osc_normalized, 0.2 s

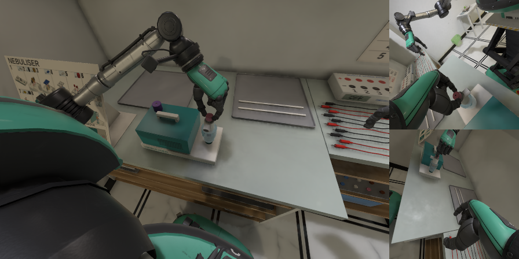R 486 -209 1018, -1 -1 -100, 33 94 -1, 40, tips 15 8 124, 15 84 125, 7 43 74, -10 41 66, -21 39 60. L 381 173 989, -2 -1 -100, 1 100 -1, 7, tips 15 -31 124, 16 -62 125, 6 -45 63, -10 -42 56, -22 -42 51. Base. Head 31 46. Camera 120 42 1292, 50 36 -78, 52 -85 -6

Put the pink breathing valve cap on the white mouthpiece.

[0.000, 0.000, 0.000, 0.000, 0.000, 0.000, 0.16, 0.000, 0.000, 0.000, 0.000, 0.000, 0.000, 0.000, 0.000, 0.000, 0.000, 0.000, 0.000, 0.000, 0.000, 0.000, -0.004, -0.004, -0.026, 0.000, 0.000, 0.000, 1.00, 0.000, 0.000, 0.000, 0.000, 0.000, 0.000, 0.000, 0.000, 0.000, 0.000, 0.000, 0.000, 0.000, 0.000, 0.000, 0.000, 0.000, 0.000, 0.000, 0.000]
